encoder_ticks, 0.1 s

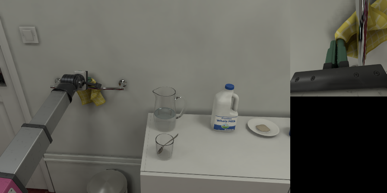R joints 4 101 174 178 0 -32 -90, 983 -77 226, 93 -7 -36, -36 3 -93, 2. Camera -112 -496 759, 86 9 -50, 9 -100 -2
2096,3199,174,178,2046,1683,1026,2

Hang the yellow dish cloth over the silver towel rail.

2095,3175,153,157,2045,1818,1029,2
